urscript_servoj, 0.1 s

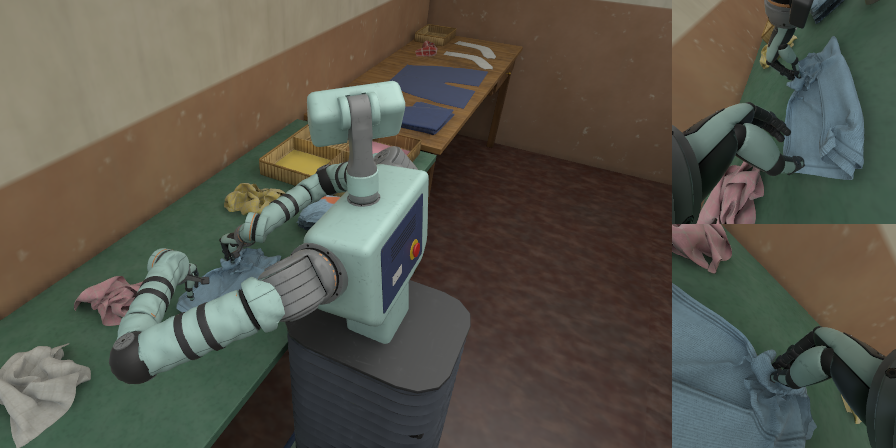R joints 58 34 -70 106 49 -106 127, 493 -67 49, 11 1 -99, 98 -18 11, 0, tips 11 31 105, 18 41 105, 2 39 104. L joints 55 57 -61 110 81 -56 21, 468 116 85, 0 -1 -100, -55 84 0, 34, tips 13 -16 104, 18 -63 105, 4 -63 105. Torso joints 251. Base. Camera -297 767 1016, 37 -71 -60, -88 -47 2
servoj([1.0095, 0.5967, -1.2280, 1.8564, 0.8517, -1.8569, 2.2140]) # right
rq_move(255) # right
set_thumb([0.011, 0.031, 0.105]) # right
set_index([0.018, 0.041, 0.105]) # right
set_middle([0.002, 0.039, 0.104]) # right
servoj([0.9677, 0.9959, -1.0586, 1.9151, 1.4083, -0.9749, 0.3710]) # left
rq_move(148) # left
set_thumb([0.013, -0.016, 0.104]) # left
set_index([0.018, -0.063, 0.105]) # left
set_middle([0.004, -0.063, 0.105]) # left
set_torso([0.251])
set_base([0.000, 0.000, 0.0000])

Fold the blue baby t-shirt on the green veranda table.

servoj([1.0147, 0.6012, -1.2237, 1.8507, 0.8725, -1.8418, 2.1916]) # right
set_thumb([0.014, 0.045, 0.099]) # right
set_index([0.017, 0.038, 0.103]) # right
set_middle([0.003, 0.044, 0.104]) # right
rq_move(149) # left
set_index([0.018, -0.062, 0.105]) # left
set_middle([0.004, -0.062, 0.105]) # left
